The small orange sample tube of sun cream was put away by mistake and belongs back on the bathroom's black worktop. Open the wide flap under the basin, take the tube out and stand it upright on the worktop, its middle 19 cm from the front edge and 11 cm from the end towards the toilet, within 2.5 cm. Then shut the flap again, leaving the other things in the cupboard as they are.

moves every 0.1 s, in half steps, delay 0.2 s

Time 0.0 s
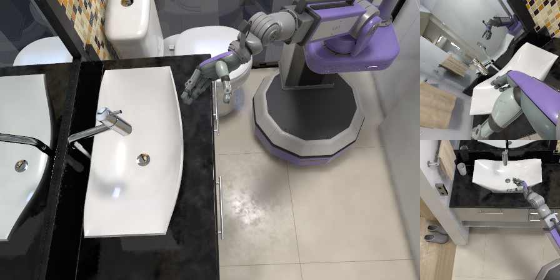C565 R493675360480515403407527524093t515490622i521603619m504605623r487605619l472601598e547675416

hold
R502504495504500502500t500504500i500497501m500496500r500496500l500498501
R506512487510502507500t500507500i500494502m500493500r500493500l500495503
R510524478518504513500t500510500i500491503m500490500r500490500l500493504
R515534472525504518500t500511500i500490503m500489500r500490500l500494503
R515540465529504519500t500511500i500489502m500489500r500489500l501493503
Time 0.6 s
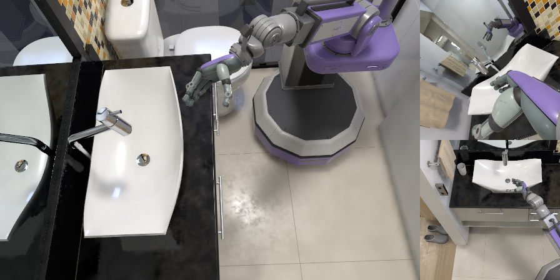C565 R494679357477523405406518527083t515499622i521596621m504597623r488597620l472596602e549677413

R517540462530504520500t500511500i500489501m500489500r500489500l501492503
R518542460530504520500t500510500i500489501m500489500r500489500l501491503
R517542462530504522500t500507500i500489500m500489500r500489500l500490503
R517544462530504522500t500506500i500489500m500489500r500489500l500490502
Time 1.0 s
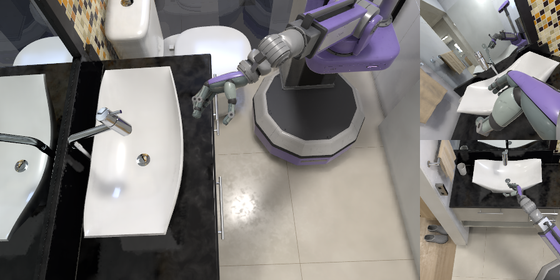C565 R498688349470538413405497532056t515511622i521582623m504583623r488583620l473586605e554682404

R518544460530504522500t500505500i500491500m500489500r500489500l500491502
R517544462530504520500t500506500i500496500m500495500r500495500l500491501
R517544462530504520500t500507500i500496500m500496500r500496500
R517544462530504522500t500508500
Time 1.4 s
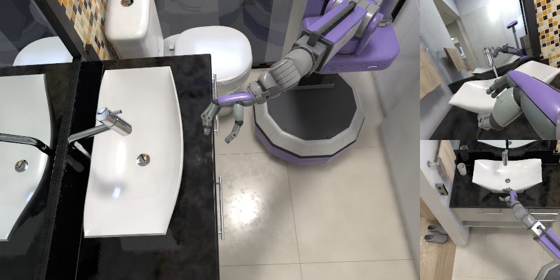C565 R501697342461549422408478532040t515517622i521573623m504572623r488572620l472576607e559690393

R518544460530504522500t500502499i500494500m500497500
R518546460530504522500t501515495i499490498m500494498
R518546460530504522500t500502500i500501500m500500499
R517546462530506522500i500504500m500502500
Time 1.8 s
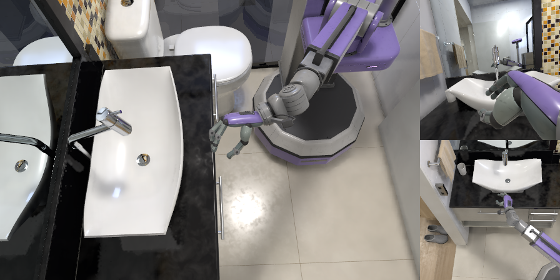C565 R504707334450557435414456527027t515525621i521566623m504568623r488570620l472572608e565699383

R518546460530506522500m500503501
R518546460530504522500
R517546462530504522500t500499500
R517548462530504522500
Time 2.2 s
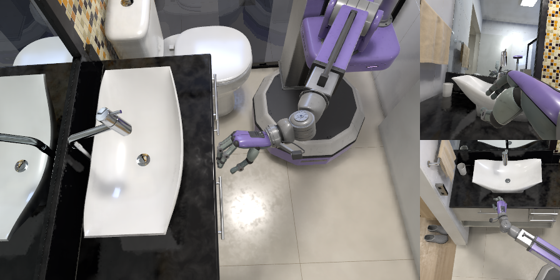C565 R507717326438560450424438519029t515526622i521570623m504570623r488570620l472572608e569709372

R518548460528504521500
R516546463528504521500
R516544463526502520500
R513536471521502516500
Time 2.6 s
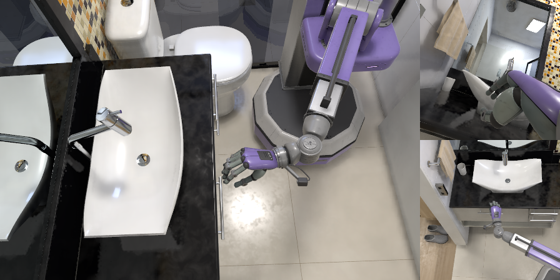C565 R511728318425557466438422505030t515525622i521570623m504570623r488570620l472572608e574721361

R510526478515502511500
R505514489510502507500
hold
hold
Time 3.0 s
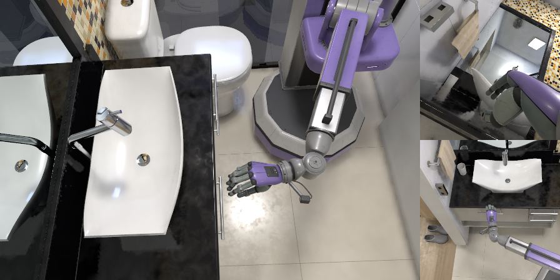C565 R513733314421555473444417498030t515525622i521570623m504570623r488570620l472572608e576728356

hold
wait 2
R498496504
hold
hold
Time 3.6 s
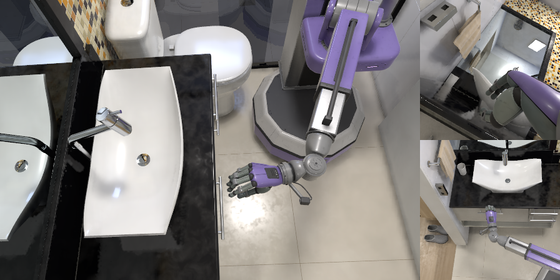C565 R512732314421555473444417497030t515525622i521570623m504570623r488570620l472572608e576728356

hold
R500500500
R500508500e500510500
R499520502e501522503
R501534503e499536502
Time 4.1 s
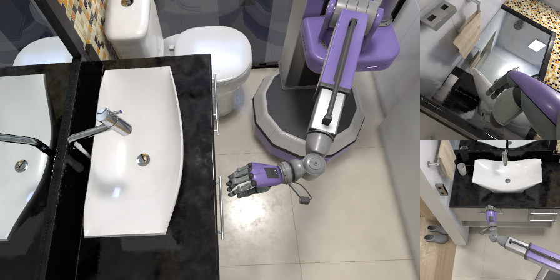C565 R512734314421555473444417497030t515525622i521570623m504570623r488570620l472572608e575729356

R501546503e499548502
R500556500e500558500
R500554500e500556500
R499552502e500552500
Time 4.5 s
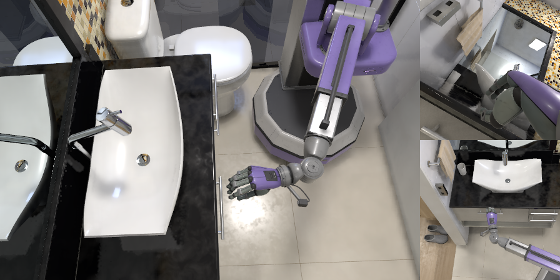C565 R512743314421555473444417497030t515525622i521570623m504570623r488570620l472572608e576738356

R499544502e499546502
R499544502e500546500
R500542500e500544500
R502542501e500544500
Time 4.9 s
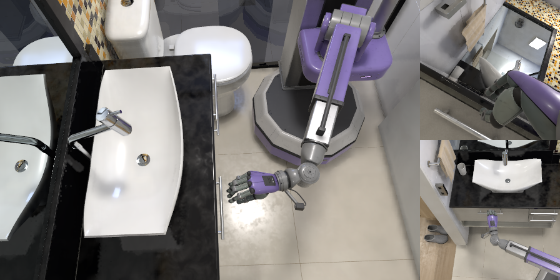C565 R512753314421555473444417497030t515525622i521570623m504570623r488570620l472572608e575749356

R502544501e500546500
R499540502e499544502
R499528502e499532502
R499512502
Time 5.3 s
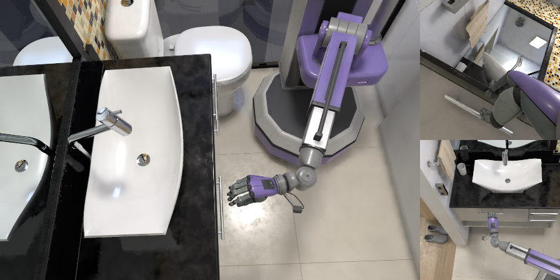C565 R513763314421555473444417497030t515525622i521570623m504570623r488570620l472572608e576758356

hold
hold
hold
hold
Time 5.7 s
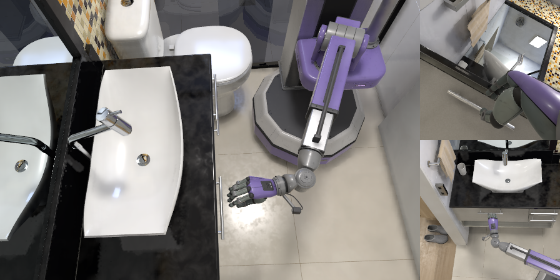C565 R512764314421555473444417497030t515525622i521570623m504570623r488570620l472572608e575760356

R488510497
R473518492499500502500
R462524492
R460526491
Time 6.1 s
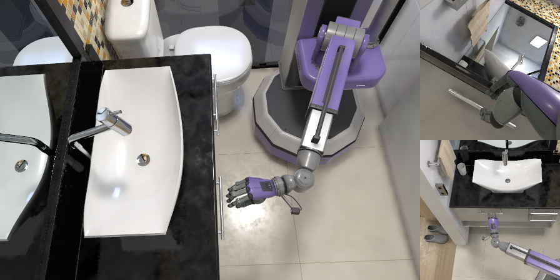C565 R509767313420554473445417498030t515525622i521570623m504570623r488570620l472572608e573762355

R463524490
R466520492498500499500t500502500i500499500m500498500r500497500l500496500
R473518492t500505500i500496500m500495500r500494500l500492500
R478514495r500494500
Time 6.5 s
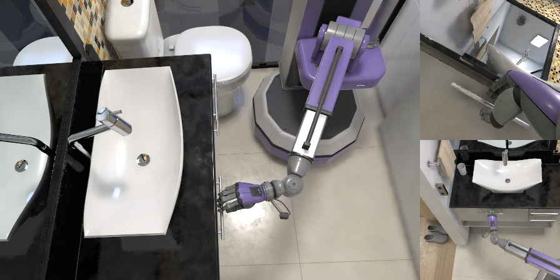C565 R502771311420554473444417498029t515526622i521570623m504570623r488570620l472571608e566766352

R488508497t500505500i500496500m500495500r500494500l500494500
R496502500t500504500i500496500m500495500r500494500l500496500
Rt500504500i500496500m500495500r500494500l500496500
Rt500504500i500495499m500495500r500494500l500497500
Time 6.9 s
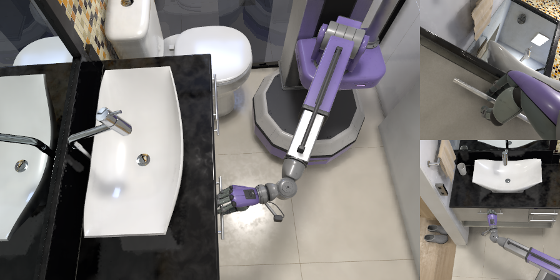C565 R499774310420554473444417498018t515531622i521565623m504563623r488562620l472563608e564768351

Rt500504500i500495499m500495500r500494500l500497500
Rt500504500m500495500r500494500l500497500
Rt500504500i500499500m500495500l500497500
Rt500504500m500495500l501501500
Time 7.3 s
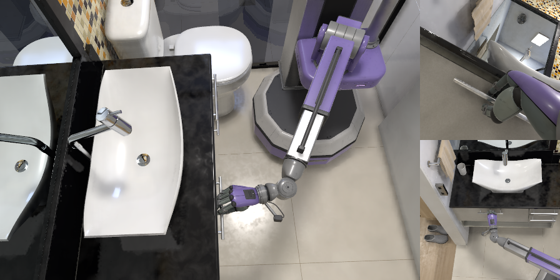C565 R499774310420554473444417498007t515536622i521559622m504557623r488554620l472559608e564768351

Rt500505500m500496500l501502500
Rt500505500i500497499m500497500r500499499
Rt500504500i500496499
Rm500499500
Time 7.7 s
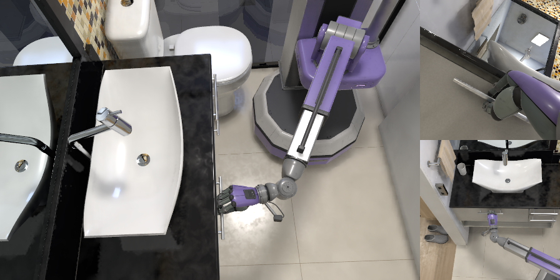C565 R499774310420554473444417498000t515541622i521559622m504552623r487553620l473560608e564768351

Rt501508496m500497498r500498499
Rt502519490i499492498m500494497r501497499l500499500
Rt504528483i499485495m501491495r501496498l500498500
Ri499484494m501491495r501495498
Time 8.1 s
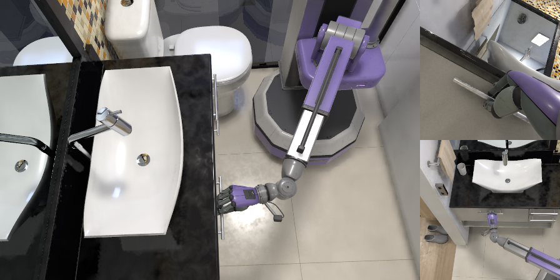C565 R499774310421554473444417498000t516545621i521558622m504551623r487552619l473561608e563768351

Rt504526484i500484494m501490495l500498500
Rr500497499l500497500
Rm501492496
R506496501499500502500l501497500
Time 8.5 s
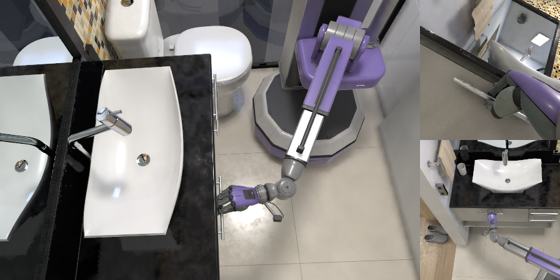C565 R498774310421554473444417498000t516546620i523556621m503549622r488551619l472559608e563768351

R515498500500500504500
R528502501500500509500
R548508501500500515500
R569514502498500523500t503525486i496483494m500491496r501496498
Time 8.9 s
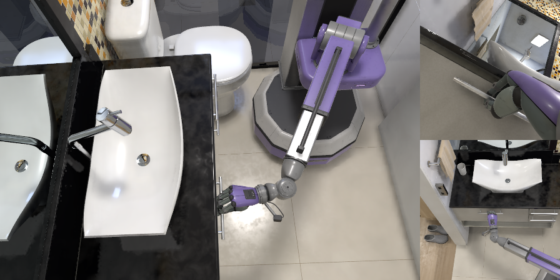C565 R500774311418551473448415497000t517547620i524557622m504550622r487551619l473559608e564770351

R587526501498500530500t503526484i496485494r501497499l500497500
R598536502498502534500
R598548502497502536500
R593556502496500538500
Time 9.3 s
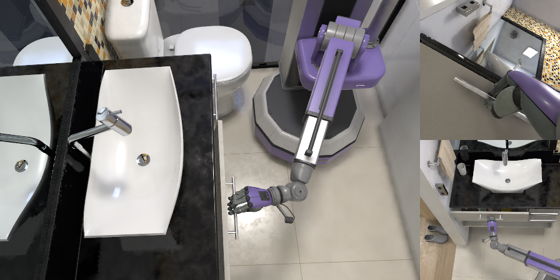C565 R514778311411536473464407498000t515547620i519557621m502550622r488551619l472558608e576782352

R586564503496500538500
R582572503496500538500
R574578502497500536500
R567582501499500537500r500498499l499498500
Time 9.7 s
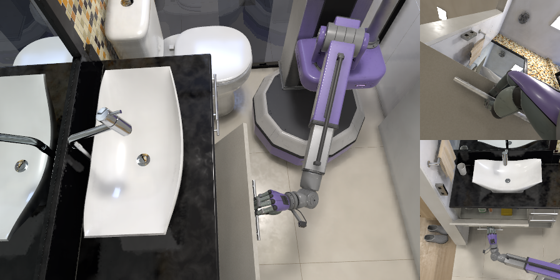C565 R532790311405510472490401499000t515546620i519556621m502549622r488551619l473558608e587804352

R558588502499500537500
R552594501496500538500
R541596501497500536500
R532596501497500536500
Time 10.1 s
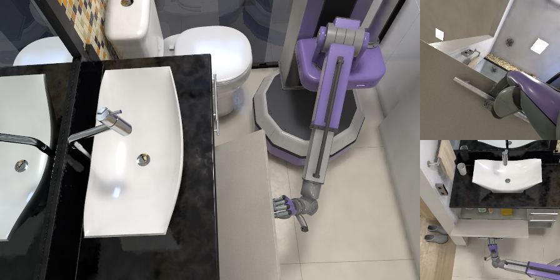C565 R543807312405484472516401500000t515546620i519556621m502548622r488550619l472557608e590830350

R523586502499500532500t505528483i501486495r499500500l499497500
R515576500499500526500t504522488i501489496m502495497r499500500l500498500
R511554500498498519500t501508497i500497499m501499499r501500500l500499500
R506536501499498513500t500499500i499500500m500501500r501500500l500501500
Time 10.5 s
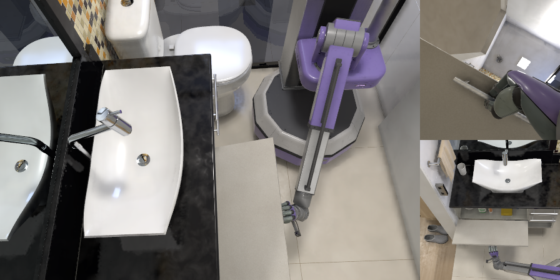C565 R548825312411463473539408501000t515546621i520556621m503548622r487550619l471557608e586854348

R506518501499500506500i499501500r500501500l500501500
R504506502499500502500t500500499i499501500m499501500r500501500l500502500
R502498501t500501499i500502501m499501500r500502500l500502500
Rt500500499i500503501m499503500r500504500l500504500
